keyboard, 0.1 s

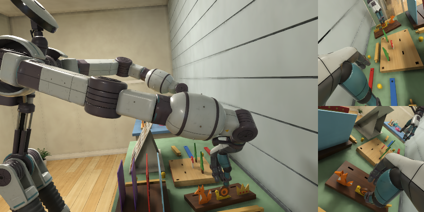R 205 398 915, 0 100 1, -27 -1 96, 30, tips 21 33 153, 30 83 155, 6 83 155. L 173 318 1489, 0 100 0, -47 0 88, 119, tips 21 14 152, 30 -130 154, 6 -130 154. Base. Camera 1252, -1 11 99, 100 9 0

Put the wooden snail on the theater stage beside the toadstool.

R> f8
